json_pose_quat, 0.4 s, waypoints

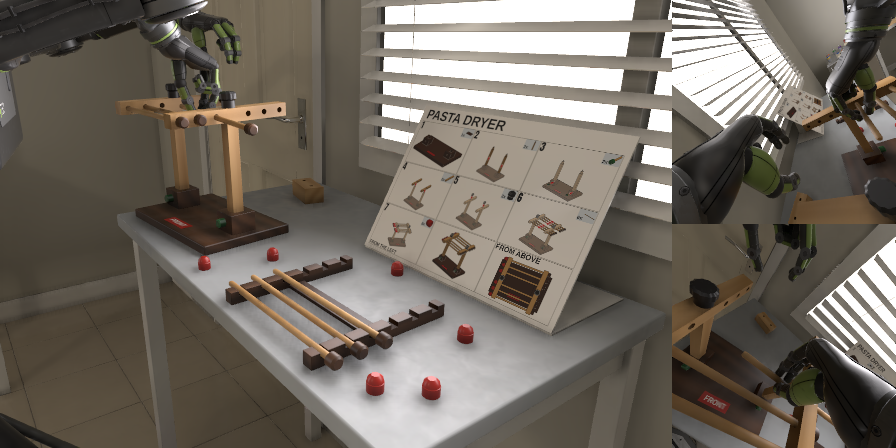R 415 63 263, 0 -1 -100, 94 34 0, 6, tips 15 39 125, 22 60 126, 4 59 125, -10 40 66, -22 39 60. L 501 222 337, 24 -35 -91, -52 75 -42, 46, tips 15 -16 124, 23 -77 125, 6 -77 125, -10 -40 66, -21 -39 59. Base. Camera 257 -1054 401, 35 88 -33, 93 -37 0
{"right": {"position": [0.415, 0.063, 0.263], "rotation": [0.002, 0.574, 0.819, -0.004], "gripper": 0.006, "thumb": [0.015, 0.039, 0.125], "index": [0.022, 0.060, 0.126], "middle": [0.004, 0.059, 0.125], "ring": [-0.010, 0.040, 0.066], "little": [-0.022, 0.039, 0.060]}, "left": {"position": [0.501, 0.222, 0.337], "rotation": [0.064, -0.290, 0.932, -0.205], "gripper": 0.046, "thumb": [0.015, -0.016, 0.124], "index": [0.023, -0.077, 0.125], "middle": [0.006, -0.077, 0.125], "ring": [-0.010, -0.040, 0.066], "little": [-0.021, -0.039, 0.059]}, "base": [0.000, 0.000, 0.000]}

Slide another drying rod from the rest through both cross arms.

{"right": {"position": [0.405, 0.090, 0.262], "rotation": [0.009, 0.578, 0.816, -0.009], "gripper": 0.000, "thumb": [0.014, 0.045, 0.123], "index": [0.021, 0.057, 0.125], "middle": [0.004, 0.055, 0.123], "little": [-0.021, 0.039, 0.060]}, "left": {"rotation": [0.064, -0.290, 0.933, -0.205], "thumb": [0.015, -0.017, 0.124], "index": [0.023, -0.078, 0.125], "little": [-0.021, -0.040, 0.058]}}
